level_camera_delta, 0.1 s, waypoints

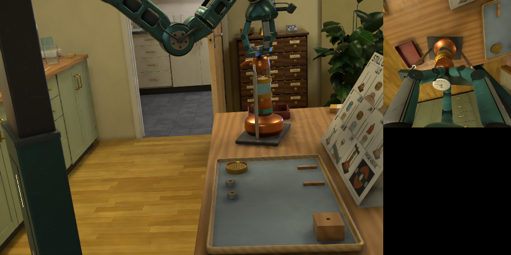R 202 201 1357, 0 100 0, -80 0 -60, 23, tips 0 -14 151, 12 7 149, -27 16 153. Base. Camera 484, -3 30 95, 100 9 0

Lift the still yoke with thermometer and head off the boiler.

R504475498511497505485t498511495i487504496m529478482 B500500500
